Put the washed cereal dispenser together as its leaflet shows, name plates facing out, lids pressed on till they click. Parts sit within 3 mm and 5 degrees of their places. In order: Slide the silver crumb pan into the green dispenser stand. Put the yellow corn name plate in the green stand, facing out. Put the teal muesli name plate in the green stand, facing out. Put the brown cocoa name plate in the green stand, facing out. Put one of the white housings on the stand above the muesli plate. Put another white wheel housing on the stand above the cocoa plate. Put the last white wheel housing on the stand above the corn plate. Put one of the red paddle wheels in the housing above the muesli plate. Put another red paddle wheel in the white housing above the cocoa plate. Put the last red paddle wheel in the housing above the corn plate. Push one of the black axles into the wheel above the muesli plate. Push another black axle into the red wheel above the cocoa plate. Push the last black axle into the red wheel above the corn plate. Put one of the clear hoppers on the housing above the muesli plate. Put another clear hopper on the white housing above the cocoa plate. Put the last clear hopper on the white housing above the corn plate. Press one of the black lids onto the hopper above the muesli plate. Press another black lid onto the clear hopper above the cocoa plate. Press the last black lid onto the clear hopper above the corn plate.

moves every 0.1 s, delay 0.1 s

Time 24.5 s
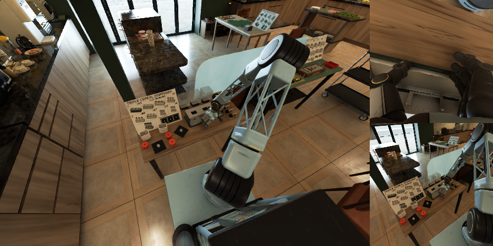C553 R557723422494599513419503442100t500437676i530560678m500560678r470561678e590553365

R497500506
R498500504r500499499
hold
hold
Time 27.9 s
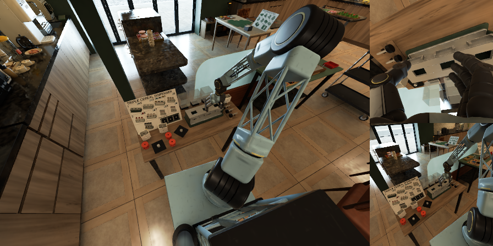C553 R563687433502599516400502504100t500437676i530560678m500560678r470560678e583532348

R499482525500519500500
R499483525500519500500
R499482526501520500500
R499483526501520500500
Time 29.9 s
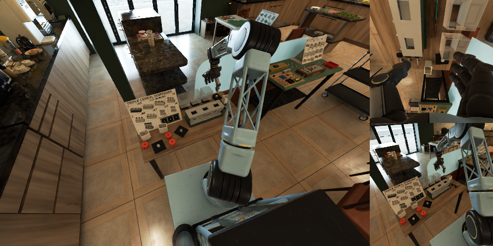C553 R562664476516598507460500592100t500437676i530560678m500560678r470560678e561543368

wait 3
R497505508501501497500t500497500i500504500m500504500r500504500
R493511518502501494500t500493500i500507500m500507500r500507500
R488520528504500492500t500490500i500510500m500510500r500510500
R488525533505500490500i500508500m500508500r500508500
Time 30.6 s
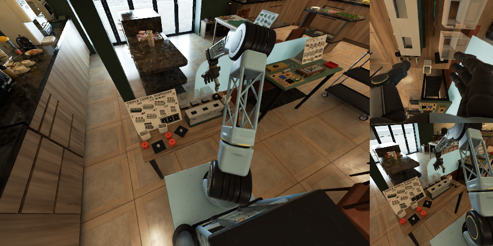C553 R561666479520598508461500592106t500435676i530564678m500564678r470563679e557546371

R489528533505500490500
R488530531504500490500
R490527525504500491500
R492523519504500493500
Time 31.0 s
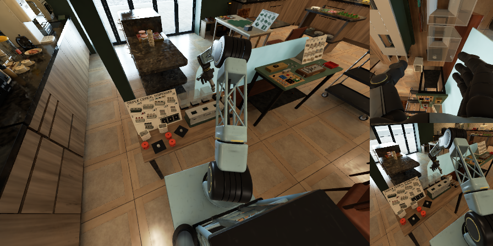C553 R557677492532594513462500592120t500428676i530571678m500571678r470571679e546559382

R495515513503499496500
R498510508502499497500
hold
hold
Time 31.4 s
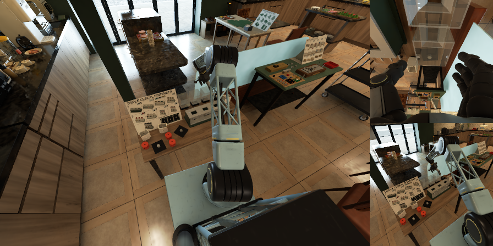C553 R555684499539591516461500592121t500427676i530571678m500571678r470571679e540567386

hold
hold
hold
R500500500
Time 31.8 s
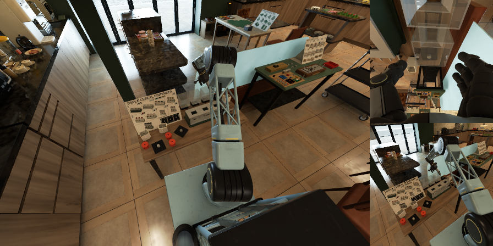C553 R555685499539590517461500592121t500427676i530571678m500571678r470571679e539567386

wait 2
R500509500
R500519501
R499526501499500501500
R499525500
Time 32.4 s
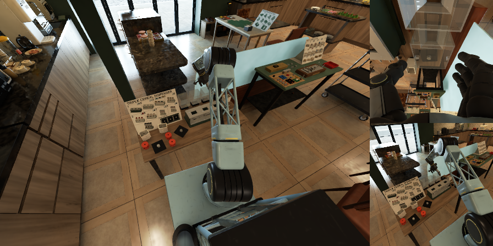C553 R555688499539590517461500592121t500427676i530571678m500571678r470571679e539569388

R500524499
R500523500e501513505
R500518500e502510504
R500512500e501506501
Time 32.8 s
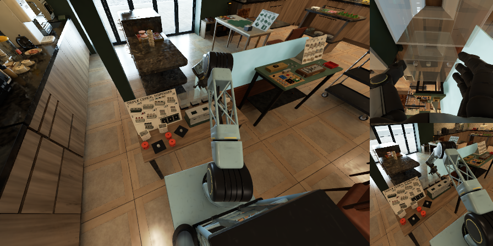C553 R554699499539591516461500592121t500427676i530571678m500571678r470571679e539575390

R500504500e500502500
hold
Rt500503500i500498500m500499500
Rt500506500i500495500m500496500r500496500
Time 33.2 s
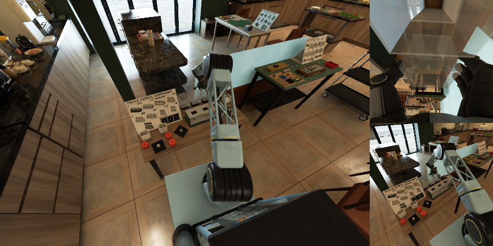C553 R554702499538591516461500592121t500427676i530571678m500571678r470571679e539577391

Ri500495500
Rt500503500i500495500m500495500
Ri500495500m500495500r500496500
Rt500501500i500495500m500495500
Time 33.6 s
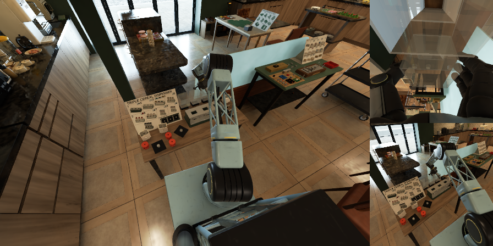C553 R554702499538591516461500592112t500432676i530566678m500567678r470568679e539577391

Rt500502500i500494500m500495500r500496500
Rt500503500i500494500m500495500r500496500
Rt500504500i500494500m500495500r500496500
Rt500504500i500494500m500495500r500496500
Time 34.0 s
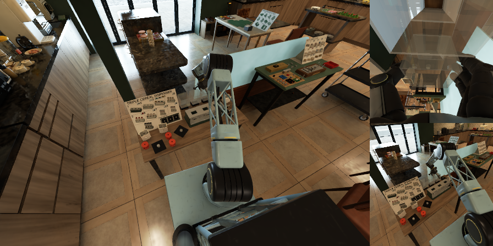C553 R554702499538591516461500592104t500433676i530559678m500561678r470563678e539577391

Rt500504500i500495500m500495500r500496500
Rt500504500i500495500m500495500r500496500
Rt500504500i500501500m500495500r500496500
Rt500505500i500501500m500495500r500496500
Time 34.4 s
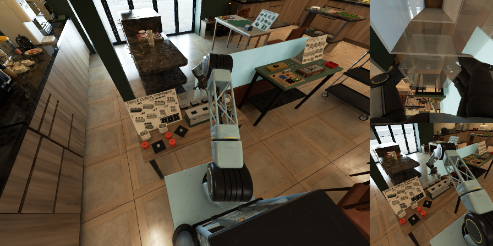C553 R554702499538591516461500592095t500437676i530554678m500555678r470558678e539577391

Rt500499500m500499500r500496500
Rt500499500r500496500
Rr500495500
Rt500508500i500497500m500497500r500499500
Rt500518500i500492500m500492500r500495500
Rt500528498i500487499m500487499r500490499
R498499504t500528497i500486499m500486499r500487499
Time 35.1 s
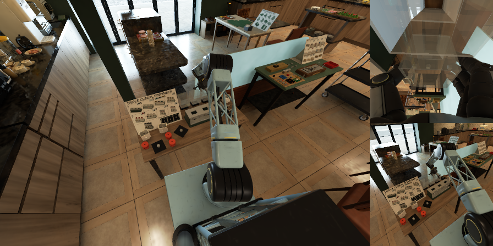C553 R554702499538591516461500592092t500439676i530554678m500554678r470555678e539577391

R496498509t500528497i500485499m500484499r500485499
R494498514
R493499516
R494500515
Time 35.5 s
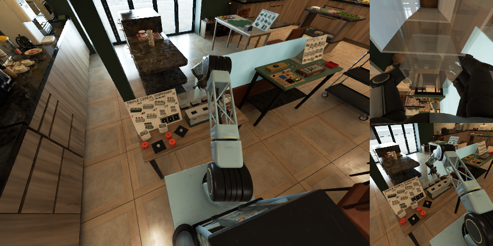C553 R553701503538591516461500592090t500441676i530554678m500554678r470555678e539580392

R495502510
R498501505
hold
hold
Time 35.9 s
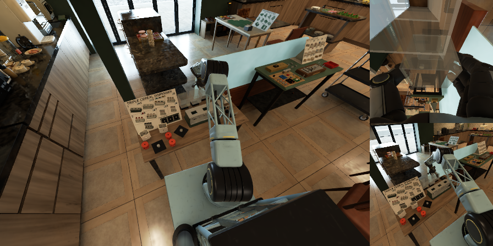C553 R551702507538591516461500592090t500441676i530554678m500554678r470555678e538586394

R499500500
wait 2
R500500500t500520499i500488500m500488500r500489500
Rt500507500i500496500m500496500r500496500
Rt500499500i500501500m500501500r500501500
hold
Ri500501500m500501500r500501500
Rt500499500i500501500m500501500r500501500
Rt500498500i500503500m500503500r500503500
Rt500494500i500508500m500507500r500507500
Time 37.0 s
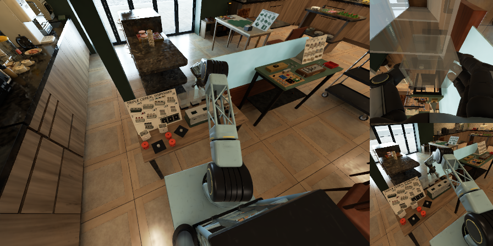C553 R551702507538591516461500592095t500438676i530556678m500556678r470557678e538586394

Rt500489500i500511500m500510500r500510500
Rt500488500i500512500m500512500r500511500
Ri500509500m500509500r500509500
Rt500496500
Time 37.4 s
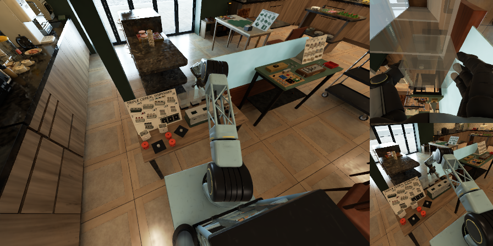C553 R551702507538591516461500592117t500428676i530568678m500568678r470568679e538586394

Rt500499500
hold
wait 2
R500499500
R500493500
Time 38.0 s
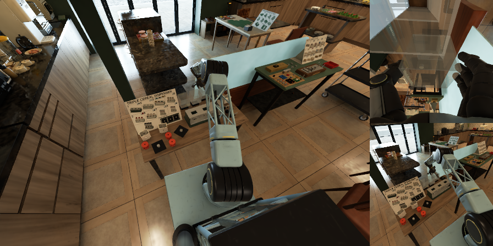C553 R551702507538591516461500592122t500426676i530571678m500571678r470571679e538586394

R500485500
R500477500
R500474500
R500474500
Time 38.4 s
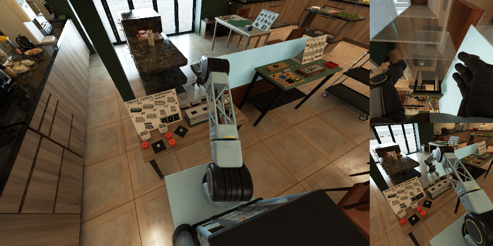C553 R551695507538591516461500592122t500426676i530571678m500571678r470571679e538582393

R500479499
R500487500
hold
hold
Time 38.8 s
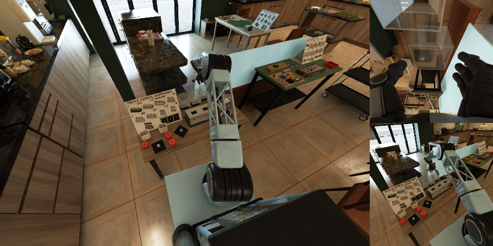C553 R551687507538591516461500592122t500426676i530571678m500571678r470571679e538577391

hold
R497491497
R494483495
R491481493
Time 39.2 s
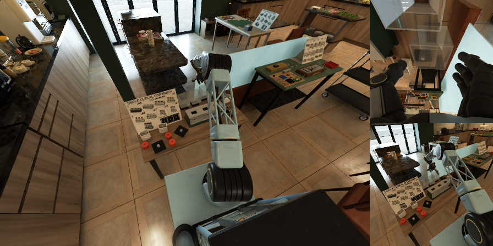C553 R550686506538591516461500592122t500426676i530571678m500571678r470571679e538577391

R490486492
R490493492
R489495491e497490495
R482500485e494487493
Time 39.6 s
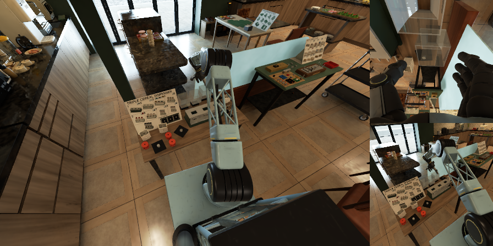C553 R546680503538591516461500592122t500426676i530571678m500571678r470571679e536570388

R474504479e488484492
R468506475e484483490
R467507474e483485490
R472506477e485488491
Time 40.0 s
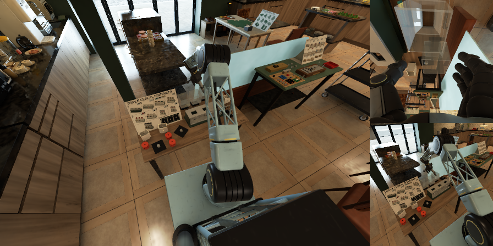C553 R535682494539591517461500592122t500426676i530571678m500571678r470571679e531564385

R477505482e488491493
R485503488e492494495
R490502492e495497498
Re498499499
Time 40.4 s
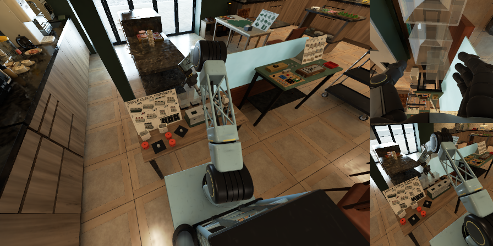C553 R526684488539591517461500592122t500426676i530571678m500571678r470571679e526560382

R499500499500500500500
hold
hold
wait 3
R500509500
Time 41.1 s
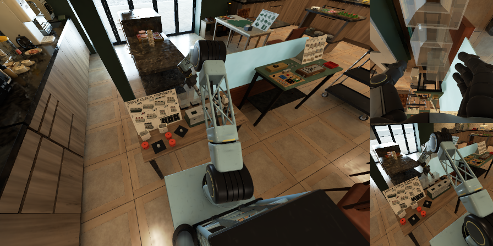C553 R526684487539591516461500592122t500426676i530571678m500571678r470571679e525560381

R500519499
R500525499
R500525500
R500524500
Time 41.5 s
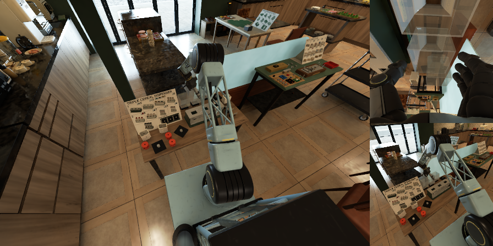C553 R526692487539591516461500592122t500426676i530571678m500571678r470571679e524563383

R500524500
R500518500
R500511499
R500505500
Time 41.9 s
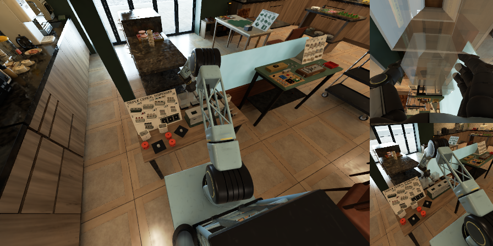C553 R526701487539591516461500592122t500426676i530571678m500571678r470571679e523569386

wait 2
Rt500503500i500498500m500499500
Rt500507500i500495500m500496500r500496500
Rt500506500
Ri500495500m500496500
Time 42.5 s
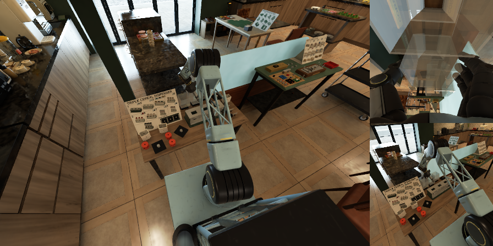C553 R526702487539591516461500592118t500429676i530570678m500570678r470571679e523569386

Ri500495500m500496500r500496500
Ri500495500m500496500r500496500
Rt500502500i500495500m500495500r500496500
Rt500503500i500495500m500495500r500496500
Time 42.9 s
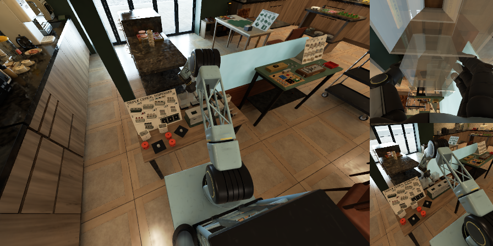C553 R526702487539591516461500592110t500432676i530563678m500565678r470566678e523569386

Rt500504500i500495500m500495500r500496500
Rt500504500i500495500m500495500r500496500
Rt500504500i500495500m500495500r500496500
Rt500504500i500495500m500495500r500496500
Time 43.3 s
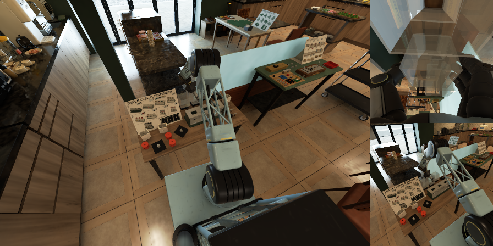C553 R526702487539591516461500592101t500435676i530558678m500559678r470561678e523569386

Rt500504500i500495500m500495500r500496500
Rt500504500i500501500m500495500r500496500
Rt500499500i500501500m500499500r500495500
Rt500499500
Rr500500499
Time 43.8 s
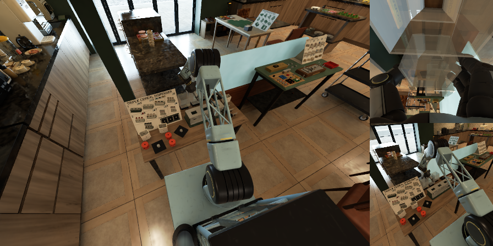C553 R526702487539591516461500592095t500437676i530555678m500555678r470555678e523569386

Rt500512500i500495500m500495500r500497500
Rt500522499i500490500m500490500r500492500
Rt500529497i500486499m500486499r500487499
R498498504t500527498m500485499r500486499
R496497509t500527498i500485499m500484499r500485499
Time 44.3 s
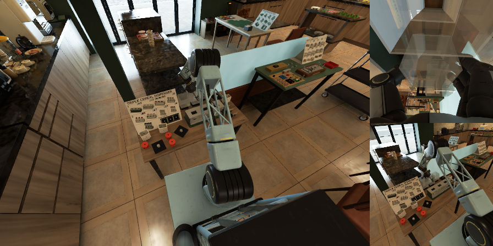C553 R526702487539591516461500592091t500441676i530554678m500555678r470555678e523569386

R494498514e501512505
R493500515e500516507
R494500514e499514506
R494500510e497510504
